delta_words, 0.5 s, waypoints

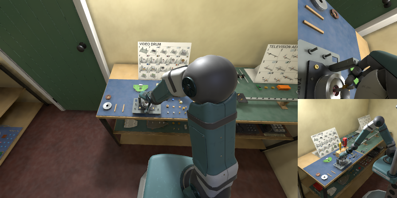R -14 659 483, 19 95 26, -71 -5 70, 3, tips 17 34 106, 19 58 108, 7 45 66. Base. Head 10 53. Camera 729, 0 80 60, 100 0 0

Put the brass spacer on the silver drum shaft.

R right 0 tipaway 0 open 4t500497501i500503500m500500500 E499500
